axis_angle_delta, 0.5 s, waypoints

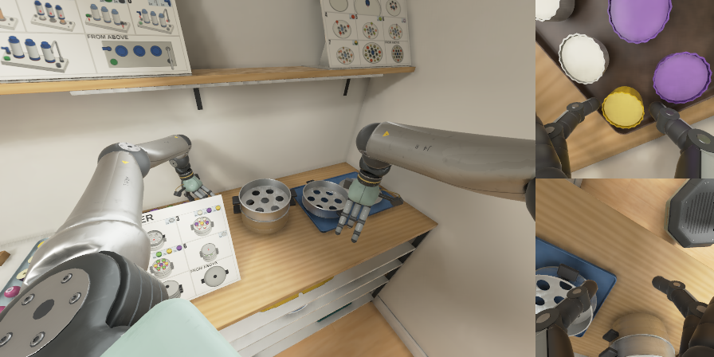R 625 61 189, 1 0 -100, -100 -2 -1, 65, tips 0 -42 145, 23 102 129, 0 40 147, -23 102 129. L 451 695 37, 4 -17 -98, -25 95 -17, 58, tips 0 38 145, 23 -103 129, 0 -37 146, -23 -103 129. Base. Head 36 35. Camera 127 55 636, 66 47 -58, 58 -81 0

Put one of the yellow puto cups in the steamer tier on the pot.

right position: 0.0 0.0 0.0; gripper: 6.5; thumb: 0.0 0.0 0.0; index: 0.0 0.0 0.1; middle: 0.0 0.0 0.0; ring: 0.0 0.0 0.1
left position: 0.0 0.0 0.0; gripper: 4.3; thumb: 0.0 -0.7 0.0; index: 0.0 0.0 0.1; middle: 0.0 0.8 0.0; ring: 0.0 0.0 0.1
base: 0.0 0.0 0.0
head: -0.1 0.0
